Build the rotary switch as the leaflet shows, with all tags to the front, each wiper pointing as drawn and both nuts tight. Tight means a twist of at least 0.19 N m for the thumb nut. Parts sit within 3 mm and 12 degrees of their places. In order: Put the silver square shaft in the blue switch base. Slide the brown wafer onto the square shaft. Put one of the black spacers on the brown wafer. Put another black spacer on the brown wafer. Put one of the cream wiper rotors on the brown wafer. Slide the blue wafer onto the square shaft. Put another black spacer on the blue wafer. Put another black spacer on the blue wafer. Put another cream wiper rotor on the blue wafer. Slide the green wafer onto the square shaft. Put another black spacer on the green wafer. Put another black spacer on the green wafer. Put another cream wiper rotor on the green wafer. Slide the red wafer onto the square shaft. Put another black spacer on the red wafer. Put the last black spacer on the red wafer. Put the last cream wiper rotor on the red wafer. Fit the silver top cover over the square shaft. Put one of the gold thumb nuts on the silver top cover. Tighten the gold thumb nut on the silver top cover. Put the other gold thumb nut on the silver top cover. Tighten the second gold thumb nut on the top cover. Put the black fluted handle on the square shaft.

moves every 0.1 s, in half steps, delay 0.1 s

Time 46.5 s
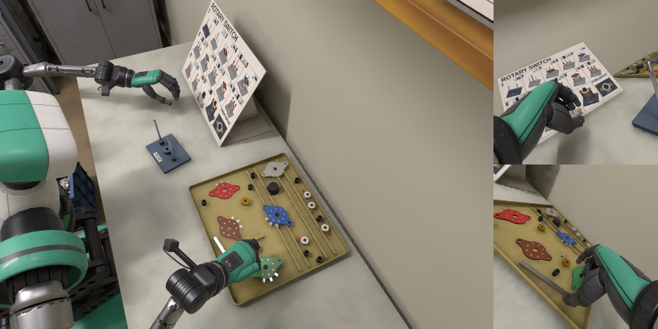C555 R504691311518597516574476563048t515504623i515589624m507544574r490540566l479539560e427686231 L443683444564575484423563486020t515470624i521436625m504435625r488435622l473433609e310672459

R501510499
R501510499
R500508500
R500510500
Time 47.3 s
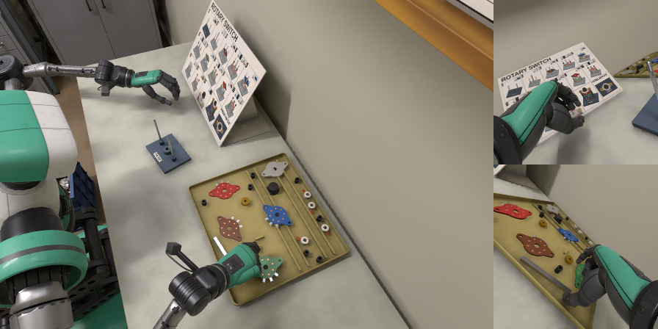C555 R505695311518597516574476563048t515504623i515589624m507544574r490540566l479539560e426688231 L443683444564575484423563486020t515470624i521436625m504435625r488435622l473433609e310672459

R507500507
R506500506t498501500
R507502504
R507502504
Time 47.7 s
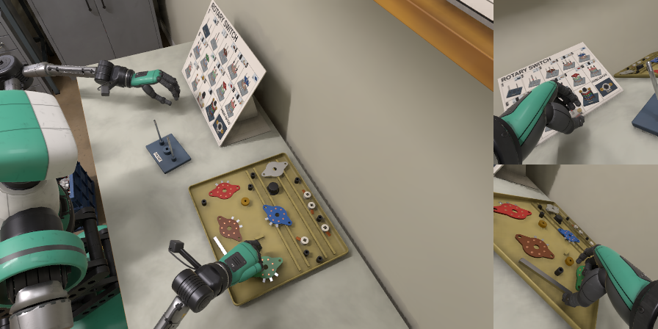C555 R506696312518597516574476563048t515504623i515589624m507544574r490540566l479539560e427686231 L443683444564575484424563486020t515470624i521436625m504435625r488435622l473433609e310672459

R509502505
R499500499
hold
hold
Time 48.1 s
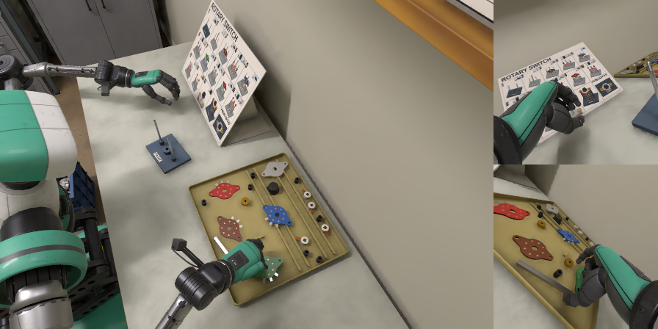C555 R507696313518597516574476563046t513505623i515589624m507544574r490540566l479539560e427685231 L443683444564575484423563486020t515470624i521436625m504435625r488435622l473433609e310672459

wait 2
Rt500499499
Rt500498499
hold
R497498500t502499500
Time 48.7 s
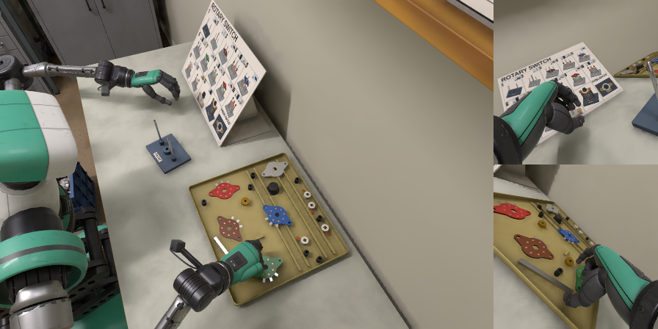C555 R507696313518597516574476563047t513505623i515589624m507544574r490540566l479539560e427685231 L443683444564575484423563486020t515470624i521436625m504435625r488435622l473433609e310672459

Rt502500501
R501498501
R504498501
R506498503t498500500
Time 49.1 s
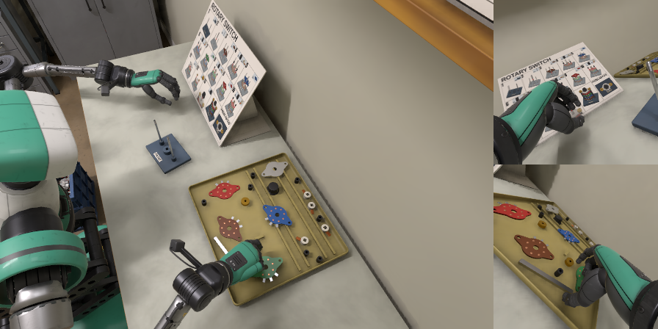C555 R507695313518597516574476563048t515504623i515589624m507544574r490540566l479539560e427685231 L443683444564575484424563486020t515470624i521436625m504435625r488435622l473433609e310672459

R507498504t500501500
R507498504t501500500
R506498506t501500500
R506498506
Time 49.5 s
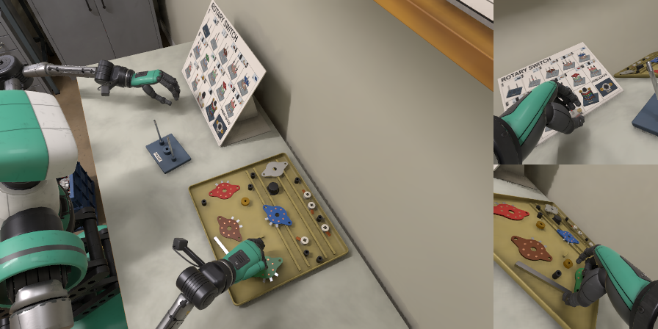C555 R508695314518597516574476563047t515504623i515589624m507544574r490540566l479539560e428683231 L443683444564575484423563486020t515470624i521436625m504435625r488435622l473433609e310672459

R504498504
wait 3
R500498500
R500496500
R499492499
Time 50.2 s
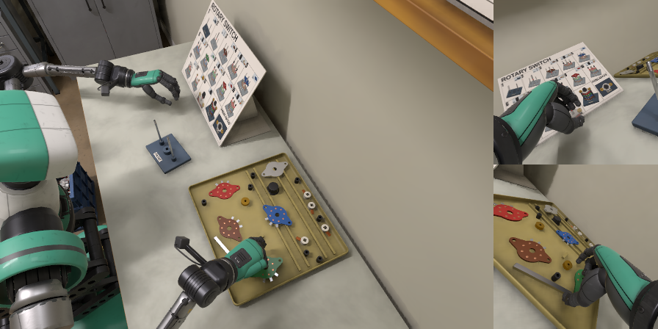C555 R509695314518597516574476563047t515504623i515589624m507544574r490540566l479539560e429682231 L443683444564575484423563486020t515470624i521436625m504435625r488435622l473433609e310672459

R499492499
R499490499
R499488499
R499490499
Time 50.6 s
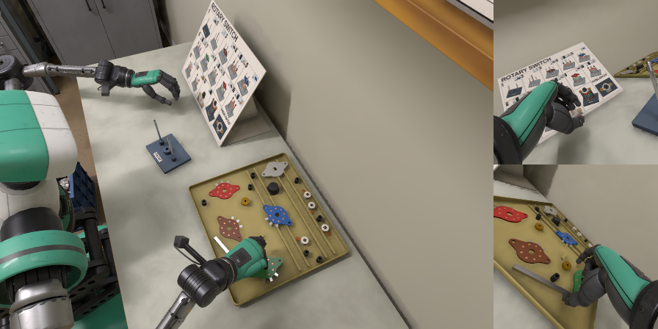C555 R509693314518597516574476563047t515504623i515589624m507544574r490540566l479539560e429681231 L443683444564575484423563486020t515470624i521436625m504435625r488435622l473433609e310672459

R499494499
hold
hold
hold
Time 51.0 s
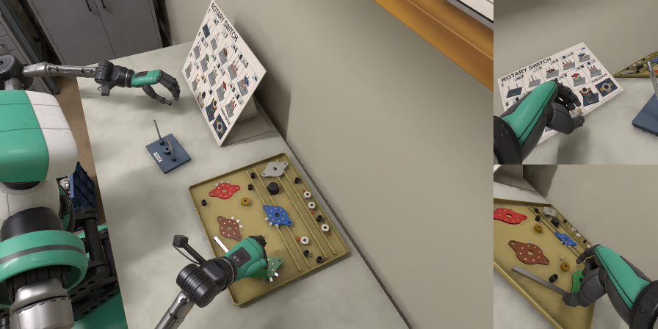C555 R509692314518597516574476563047t515504623i515589624m507544574r490540566l479539560e429681231 L443683444564575484423563486020t515470624i521436625m504435625r488435622l473433609e310672459

R499500499499500501500t500503496i500495492
R497500497496500504500t500508489i501489484
R496500496494500506500t501511484i502489485
R494500494493498507500t501511487i502490491
R493502493492498509500t501511493i501490498
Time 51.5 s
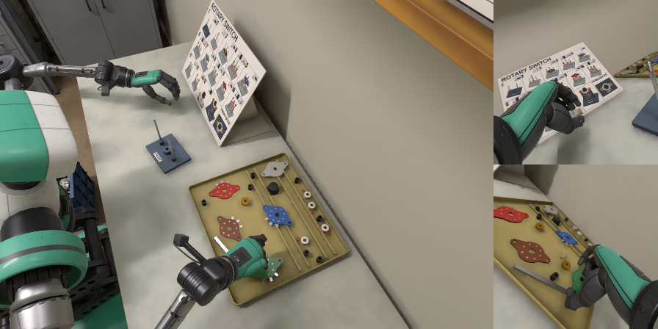C555 R508692313515598513574480564032t516514611i516577609m507544574r490540566l479539560e430680232 L443683444564575484423563486020t515470624i521436625m504435625r488435622l473433609e310672459

R491502492490498510500t501510498i501489500
R491502492489498512500t501511499i500495500
R491500492489498512500i501495500
R493500493489500512500t501505500i501496500
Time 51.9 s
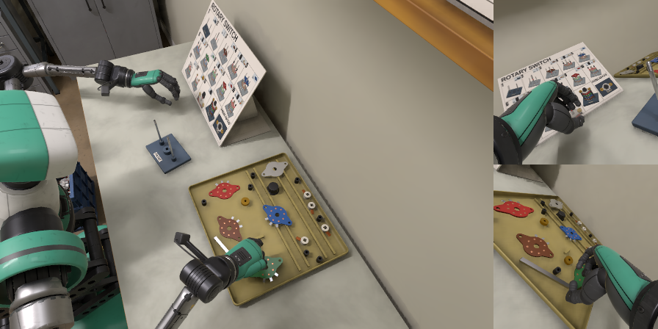C555 R506693311508599507574490566014t517526607i517567608m507544574r490540566l479539560e431676232 L443683444564575484423563486020t515470624i521436625m504435625r488435622l473433609e310672459

R493502493490500513500t500499500i500499500
R494502494492498512500t500497499i501496498m500500499r500500499l500500499
R494502494493498507500t500498500i500499500m499500500r500501500l500499500
R496502496494498506500i500499500
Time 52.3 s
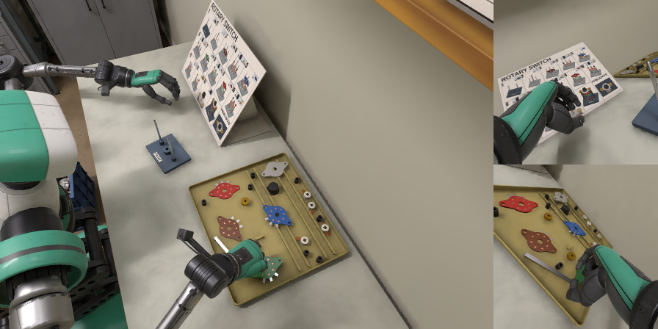C555 R504694310499600499574501567011t517527606i518562607m506544574r490540566l479539559e433671233 L443683444564575484423563486020t515470624i521436625m504435625r488435622l473433609e310672459

R496502496496500504500t500504499i500497499m500500499r500500499l500500499
Rt500502500i499500500m501500500r499500500l500501500
Rt500502499i500499499
Rt500501501i500502501m500500501r500500501l500500501
Rt500501500
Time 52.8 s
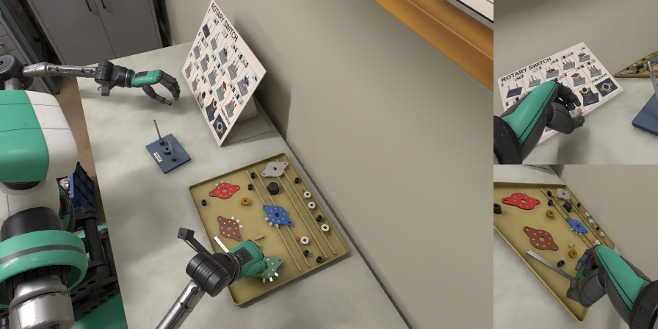C555 R504694309497600498574504567008t517530606i518562607m507544574r490540566l478539560e434670234 L443683444564575484423563486020t515470624i521436625m504435625r488435622l473433609e310672459

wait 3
R500500500
R500502500
R500504500
R500504500
R500504500
